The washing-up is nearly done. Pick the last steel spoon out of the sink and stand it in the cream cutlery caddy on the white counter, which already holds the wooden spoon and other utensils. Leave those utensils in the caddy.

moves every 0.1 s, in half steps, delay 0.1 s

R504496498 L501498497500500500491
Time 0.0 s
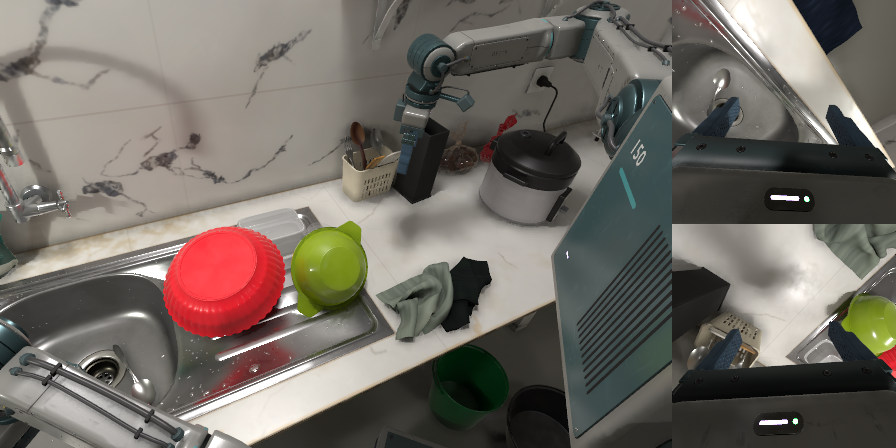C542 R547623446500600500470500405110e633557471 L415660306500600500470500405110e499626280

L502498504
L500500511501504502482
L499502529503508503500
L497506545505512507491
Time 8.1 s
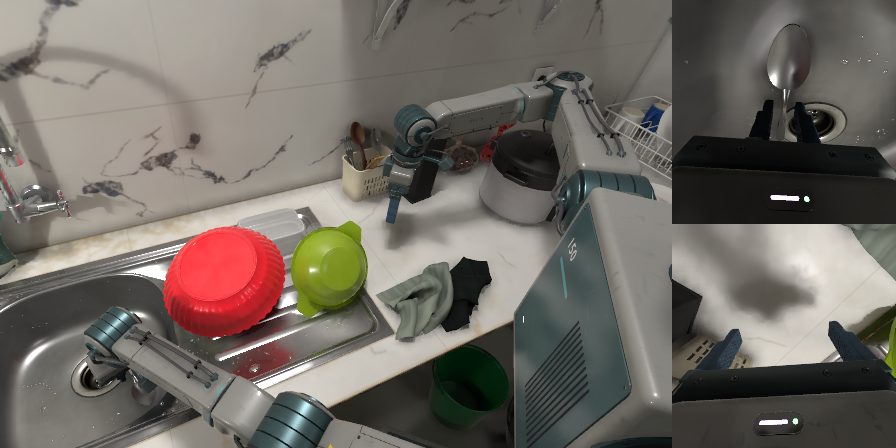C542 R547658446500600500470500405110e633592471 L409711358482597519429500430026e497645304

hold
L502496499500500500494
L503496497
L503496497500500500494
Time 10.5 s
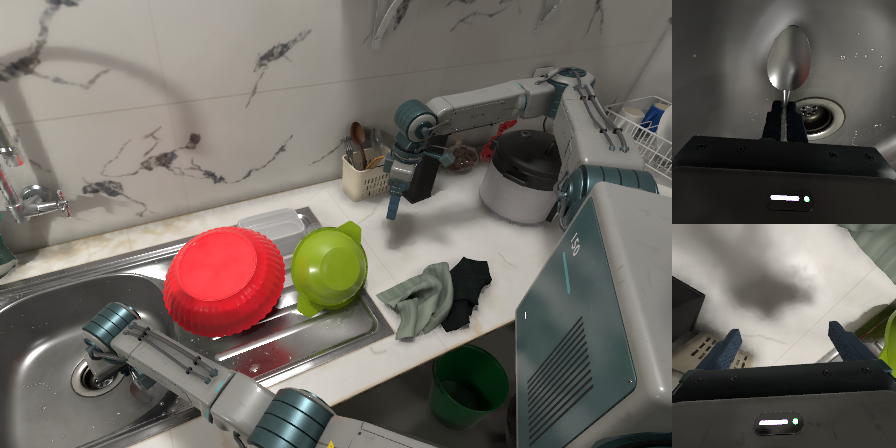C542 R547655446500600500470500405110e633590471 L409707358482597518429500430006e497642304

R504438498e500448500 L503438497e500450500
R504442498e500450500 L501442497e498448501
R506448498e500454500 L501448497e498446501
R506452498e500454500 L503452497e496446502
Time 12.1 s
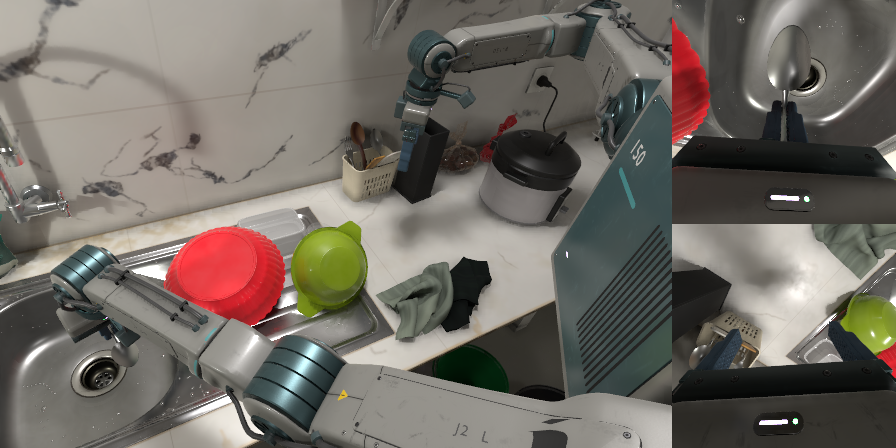C542 R547621446500600500470500405110e633556471 L409673358482597518429500430006e498610304

R504448498e500452500 L501448497e496446502
R506450498e500454500 L503450497e498446501
R506452498e500454500 L503452497e496442500
R506458498e502458499 L503460497e494438500
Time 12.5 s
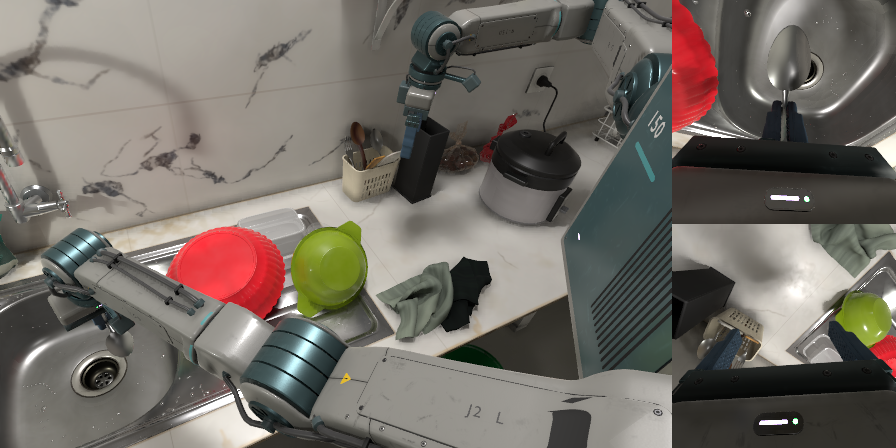C542 R547613446500600500470500405110e633548471 L409665358482597518429500430006e498602304

R506470498e502470499 L503470497e494452500
R504482498 Le496470500
hold
hold
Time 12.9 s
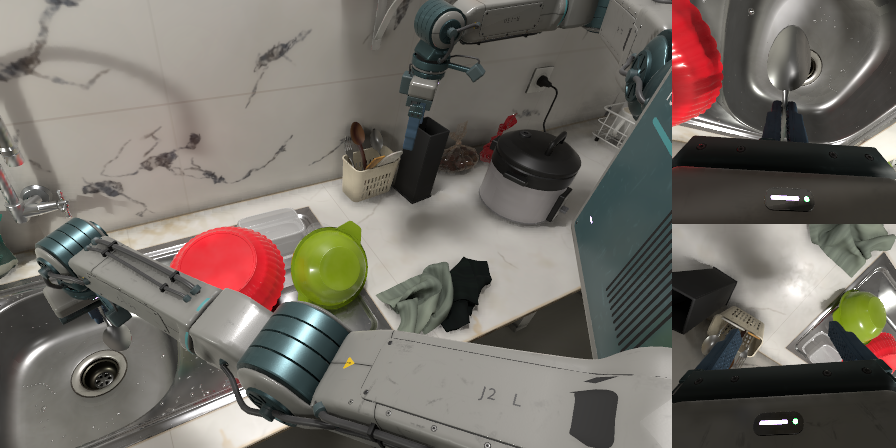C542 R547609446500600500470500405110e633543471 L409661358482597518429500430006e498595304

hold
hold
hold
R504496498501502502500 L504494498
R500496500501504502496e503518497 L504492498502498499500
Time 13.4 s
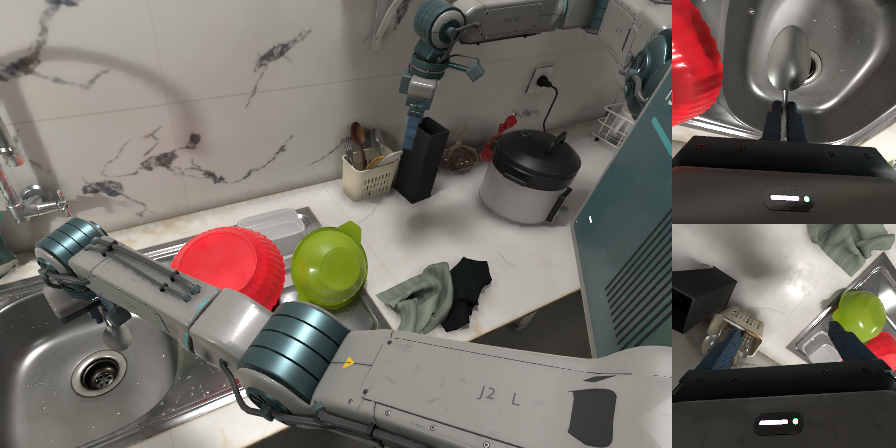C542 R547608446500600500470500405110e633543471 L409661358482597518429500430006e498595304

R495498504499508503500e505528496 L506490500501494497500
R490500506498512505494 L506488500500490496500
R487502510497516508500 L509484501500488496500
R482504509497520510495e503536497 L509480501501484493500
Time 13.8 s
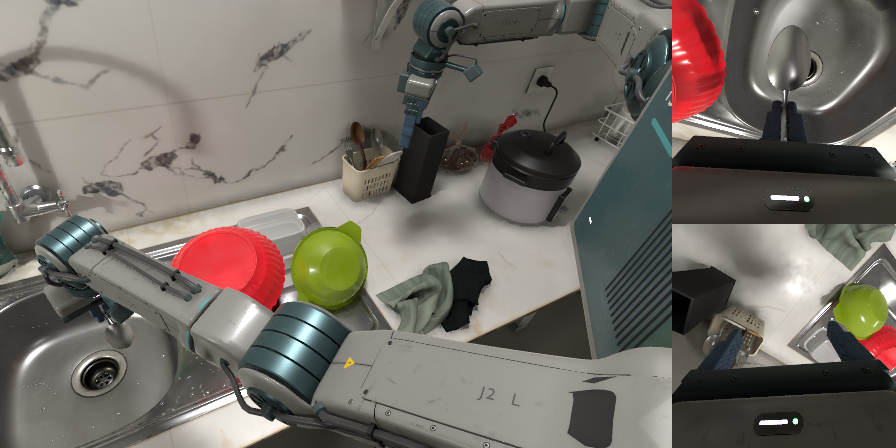C542 R545609447498600499465498406104e634546471 L410660359483597518431502427006e498595304

R477504512496526510500 L511478500501482491500
R472506511494530511500 L511476500502478488500
R469508513492534512500 L513476501502476488500
R465512514490536513496 L516474502501474487500
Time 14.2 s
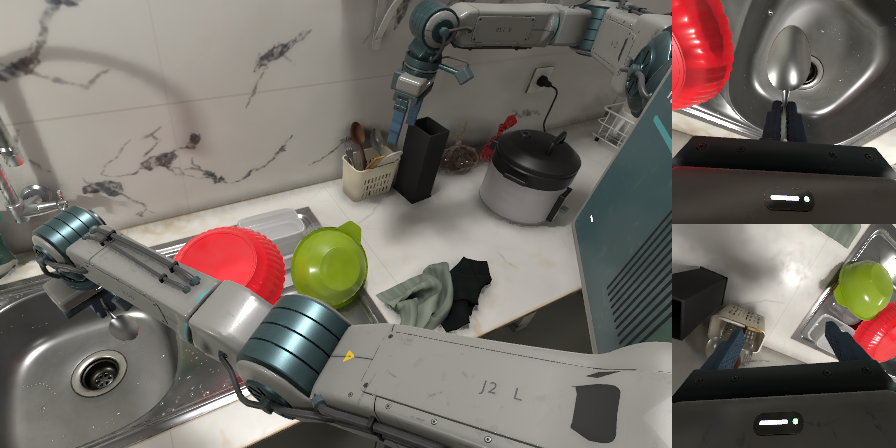C542 R541610449492600497452493412102e634554470 L411657359486598517439505421006e497593305

R460512512488538513500 L518474501501472487500
R456512509486540514500 L519472503502470484500
R452514504486540514500 L520472502502470484500
R450516503486542512496 L521472504502468484500
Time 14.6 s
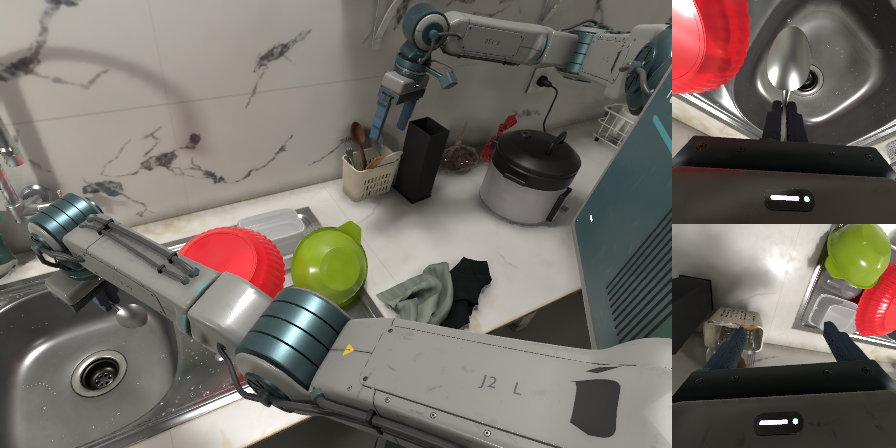C542 R534613451483598492435483426098e633566468 L413653360492598516454510412006e497592306

R448516500483542511500 L524472505502468484500
R448516500482542509500 L524472505502468484500
R446516496480540510500 L522472506502468484500
R445516492480540508496 L521474504502468484500
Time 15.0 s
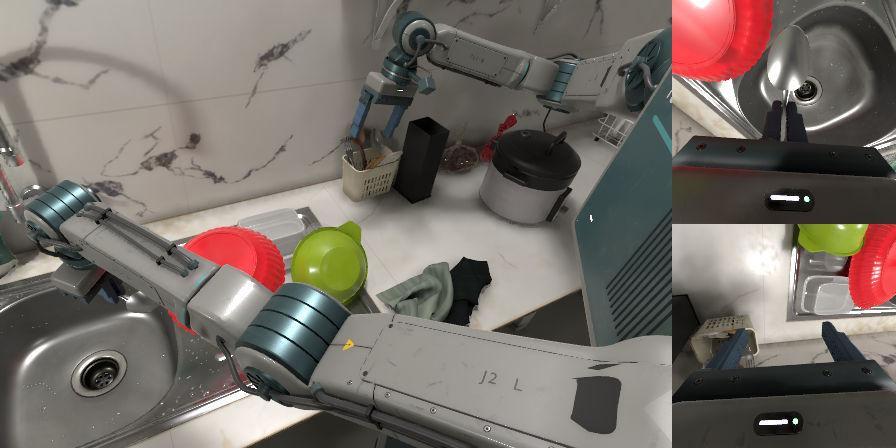C542 R525616452475596488421473445094e627582463 L417649361498599516472515405006e497591307

R443516487479538506500 L521476504501468482500
R440516481479538506500 L521476504501468482500
R437516478476536505500 L522476506502466484500
R436516476476534504496 L522476506502466484500
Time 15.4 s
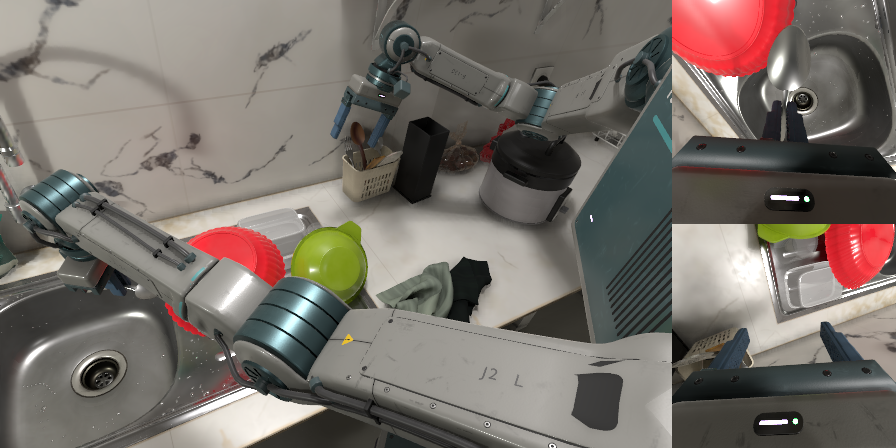C542 R515619451468593482412464468090e619596457 L420646362504599517492517402006e496590308

R435514473475534502500 L525476507502468484500
R435512468475534502500 L523476508502468484500
R433510463474532500500 L523478508502468484500
R431508459474530500496 L522480506502468484500
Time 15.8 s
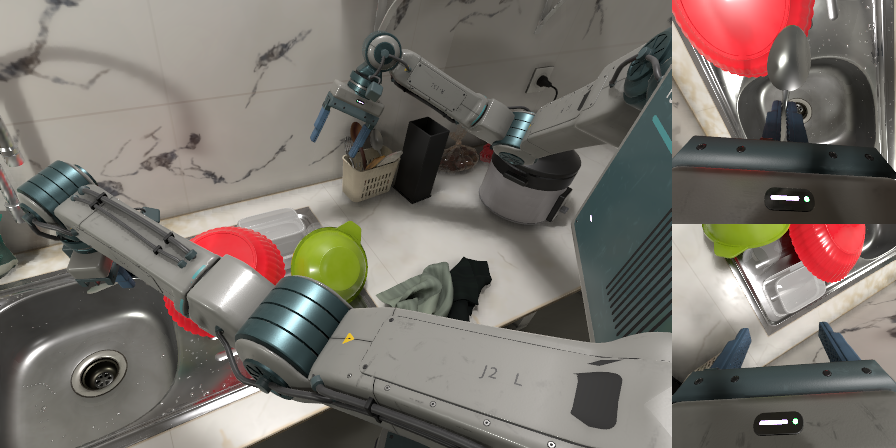C542 R504622447463590475409460492086e608607450 L423642364510598519512518402006e497590308

R429506453473528498500 L524480505502468484500
R430504446473528498500 L524480505501466482500
R428502441472526496500 L525480507501466482500
R429498436472526494496 L525480507502466484500
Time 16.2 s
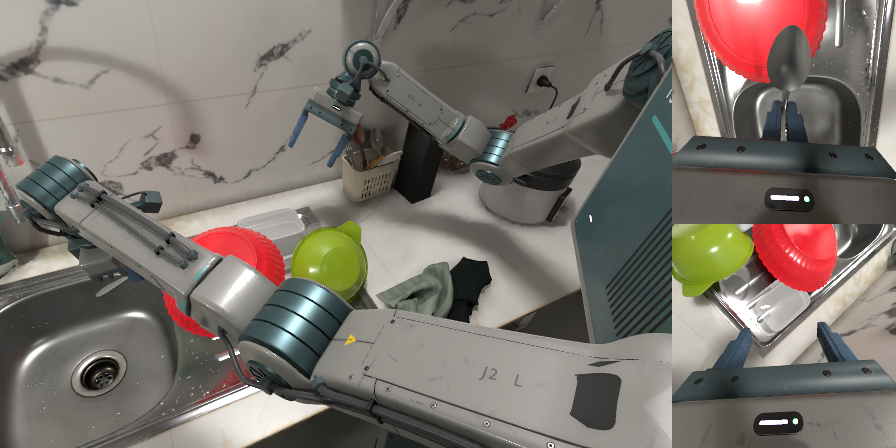C542 R492624439459586468409461513082e595616441 L427640366515596522532516407006e498591308

R424496432474524494500 L525482509504468483500
R423492428473522492500 L523484508504468483500
R422488422473520492500 L523484508502468484500
R425486418472518490496 L521484509502468484500
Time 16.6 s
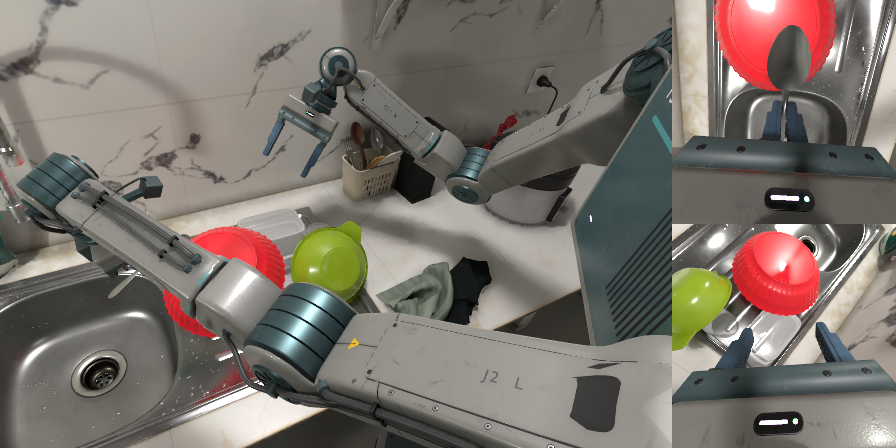C542 R479624428458581460410469531078e581621430 L430637368519594527551514415006e499592308

R429482412474516489500 L523486508502468484500
R433478411475516491500 L523486508502468484500
R437474409477514490500 L525488507502470484500
R439472410478512489496 L525488507502472484500
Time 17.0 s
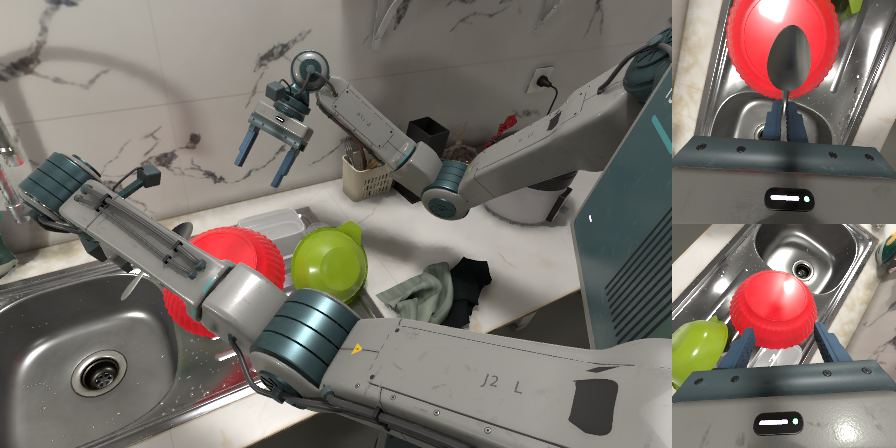C542 R467621415458577452412480544074e567623418 L434635369522592531567509426006e500595308

R445470412480510489500 L523488508503474486500
R449472417482508488500 L521490509502476488500
R456474425483508490500 L518492508502478488500
R463474431485506491496 L518492506501480491500
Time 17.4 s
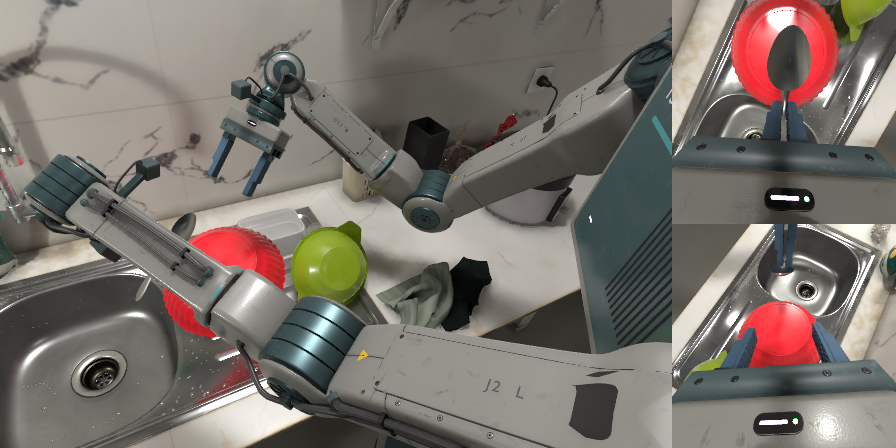C542 R457617401461574445414491550070e555622407 L437634371524590536578504437006e502597308

R471476440488504492500 L514492503501484493500
R478478451491502495500 L513494501501488493500
R483482464494502496500 L511494500500492496500
R489488472 L506496500500494496500
